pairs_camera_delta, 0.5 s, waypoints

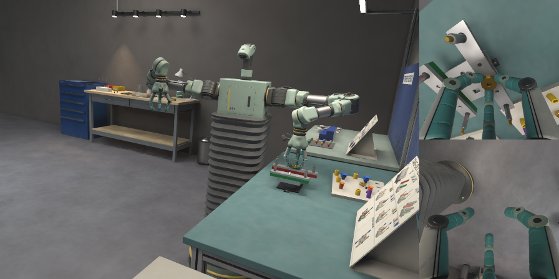R -285 -177 1751, -7 97 23, -94 -15 32, 63, tips 0 -39 147, 34 20 147, -34 20 147. L 408 123 1468, -8 97 23, 43 -17 88, 24, tips 0 19 146, 17 -10 146, -18 -11 146. Base. Camera 513, 7 -97 -23

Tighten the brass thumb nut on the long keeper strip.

R: position x=+0 y=+0 z=+0 rotation rx=-0.1 ry=+0.0 rz=-0.1 grip=-1 thumb thumb_x=+0 thumb_y=-1 thumb_z=+0 index index_x=+0 index_y=+0 index_z=+0 middle middle_x=+0 middle_y=+0 middle_z=+0 | L: position x=-1 y=-1 z=+0 rotation rx=+1.1 ry=-14.3 rz=-3.4 grip=+5 thumb thumb_x=+0 thumb_y=+3 thumb_z=+0 index index_x=+3 index_y=-2 index_z=+0 middle middle_x=-3 middle_y=-2 middle_z=+0 | base forward=+0 left=+0 turn_left=+0.0
